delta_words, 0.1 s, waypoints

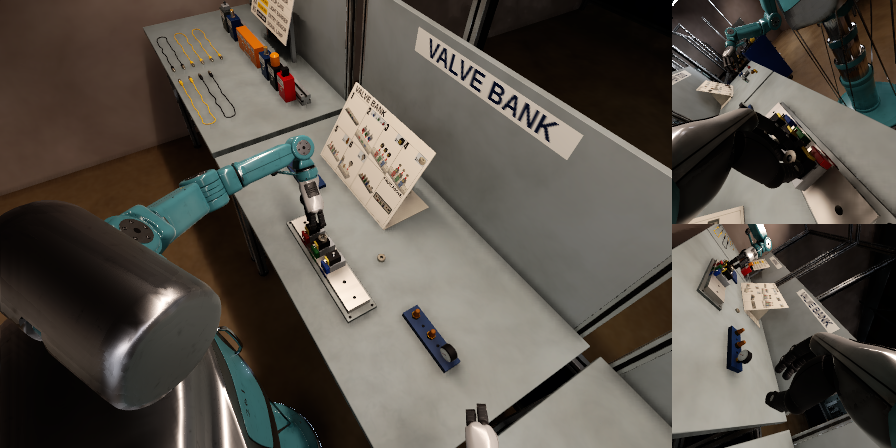R 275 805 120, 35 85 41, 1 -44 90, 30, tips 15 24 125, 24 69 125, 6 69 125. L -65 871 679, 1 100 -2, -43 2 90, 19, tips 20 -29 124, 25 -65 125, 3 -62 125. Base. Camera 977, 0 79 61, 100 0 0

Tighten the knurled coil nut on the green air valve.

R right 0 tipaway 0 open 1t500500500i500500500 L up 10 near 1 tipaway 1 cw 8 open 13t496506500i500494500m502492500 B500500500
